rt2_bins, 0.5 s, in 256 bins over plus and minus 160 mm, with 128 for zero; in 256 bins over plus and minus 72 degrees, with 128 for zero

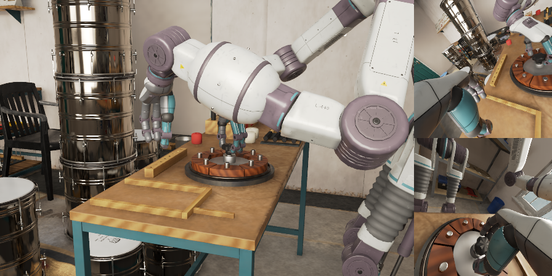R 472 96 89, 1 1 -100, -75 66 0, 62, tips 21 17 153, 34 99 155, 9 99 154. L 571 386 165, 0 0 -100, -76 64 0, 57, tips 21 -19 153, 34 -96 155, 9 -97 155. Camera 103 1283 390, 34 -91 -22, -94 -35 1

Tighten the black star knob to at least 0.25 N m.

0 130 129 128 128 128 194 122 128 128 128 128 128 128 128 128 128 128 128 128 128 128 128 134 128 128 128 128 128 128 128 128 128
